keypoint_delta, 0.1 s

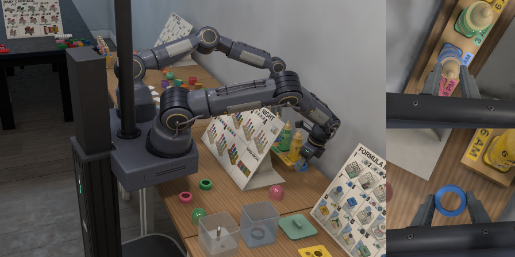R 445 883 1378, -24 95 18, 61 0 79, 48. L 388 808 1655, 11 99 -11, -73 0 -69, 27. Base. Camera 954, 1 47 88, 100 -3 0

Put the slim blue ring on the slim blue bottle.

R500500500505500506495500494 L500502500490500490511500509 B500500500
